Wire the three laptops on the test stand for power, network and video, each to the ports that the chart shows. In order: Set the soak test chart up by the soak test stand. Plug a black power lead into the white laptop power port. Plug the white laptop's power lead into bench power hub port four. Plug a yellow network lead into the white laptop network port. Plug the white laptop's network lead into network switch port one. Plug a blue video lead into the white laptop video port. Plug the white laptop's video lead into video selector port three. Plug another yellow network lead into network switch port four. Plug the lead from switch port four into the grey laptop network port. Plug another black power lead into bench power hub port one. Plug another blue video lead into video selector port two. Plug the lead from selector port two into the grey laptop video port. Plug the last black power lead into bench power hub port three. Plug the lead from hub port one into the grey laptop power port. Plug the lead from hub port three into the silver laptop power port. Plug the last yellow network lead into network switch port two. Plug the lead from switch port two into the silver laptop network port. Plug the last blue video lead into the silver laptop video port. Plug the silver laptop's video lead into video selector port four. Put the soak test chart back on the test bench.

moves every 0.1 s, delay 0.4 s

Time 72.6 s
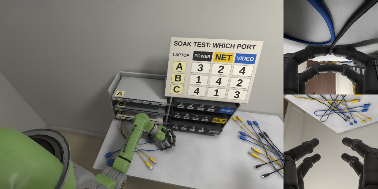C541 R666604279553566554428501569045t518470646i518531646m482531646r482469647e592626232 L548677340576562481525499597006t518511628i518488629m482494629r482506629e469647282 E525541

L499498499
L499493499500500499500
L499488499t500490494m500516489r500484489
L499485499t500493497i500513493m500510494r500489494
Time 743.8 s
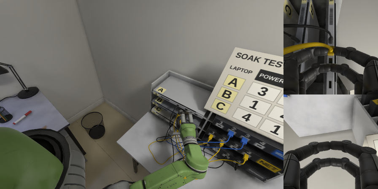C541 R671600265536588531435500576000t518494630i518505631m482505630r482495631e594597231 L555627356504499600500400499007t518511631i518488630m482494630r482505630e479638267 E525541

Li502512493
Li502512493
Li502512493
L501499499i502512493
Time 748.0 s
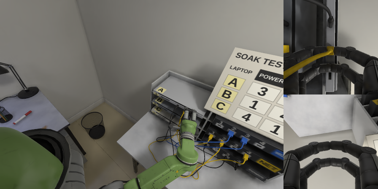C541 R671600265536588531435500576000t518494630i518505631m482505630r482495631e594597231 L564627359530498595500400498006t518510630i518487630m482495629r482505630e474638267 E525541

L499499501t500503500i500497500m500497500r500503500
Lt500506500i500493500m500490500r500510500
L498499500t499504500i500495500m500488501r500511501
L496500497i500499500m500489501r500511501
L494500492i500502500m500492501r500508501
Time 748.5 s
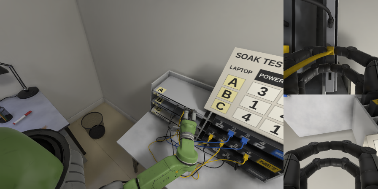C541 R671600265536588531435500576000t518494630i518505631m482505630r482495631e594597231 L563627359530498595500400498011t519512630i518485630m482493630r482506630e474638267 E525541

L491499485499498500500m500498500r500502500
L488499478499496500500m500502500r500499500
L488500470499492499500r500498500
L488499466498488498500
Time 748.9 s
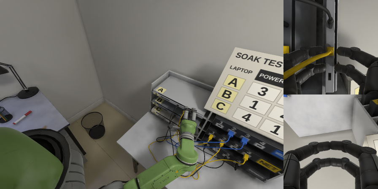C541 R671600265536588531435500576000t518494630i518505631m482505630r482495631e594597231 L563627359530498595500400498021t518517630i518480630m482483630r482517630e473638266 E525541

L490494472493489493500
L491490480489491488500
L492487487485493484500
L491486490483495482500
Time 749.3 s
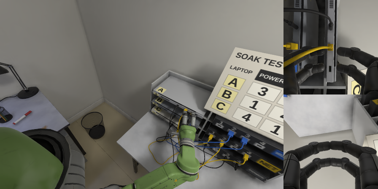C541 R671600265536588531435500576000t518494630i518505631m482505630r482495631e594597231 L559627350524499597500400499019t518517630i518482630m482481630r482518630e470639264 E525541

L490484492482496482500
L490485492482496482500
L490485493482495482500
L490486494482496482500
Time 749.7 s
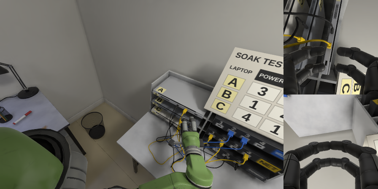C541 R671600265536588531435500576000t518494630i518505631m482505630r482495631e594597231 L555624341512511599484402513019t518517630i518482630m482482630r482518630e473637263 E525541

L491486494482497482500
L491487494481497482500
L491488495481498483500
L492490496482498483500
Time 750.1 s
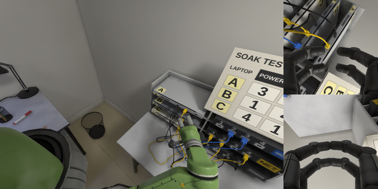C541 R671600265536588531435500576000t518494630i518505631m482505630r482495631e594597231 L551619338513530595461414533019t518517630i518482630m482482630r482518630e475634263 E525541

L493491497482498482500
L493492497481499482500
L492492497481500482500
L492493497482500483500
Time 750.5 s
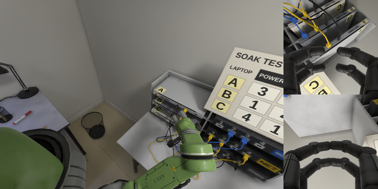C541 R671600265536588531435500576000t518494630i518505631m482505630r482495631e594597231 L547613335521553582437443552019t518517630i518482630m482482630r482518630e476630265 E525541

L494494497486500486500
L495496497490500490500
L497498498494500495500
hold
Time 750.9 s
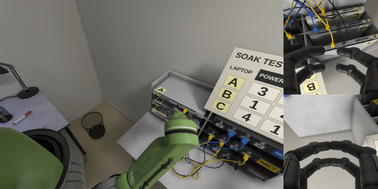C541 R671600265536588531435500576000t518494630i518505631m482505630r482495631e594597231 L545610334535565567425477562019t518517630i518482630m482482630r482518630e474625267 E525541

hold
hold
B499496498
B497488495
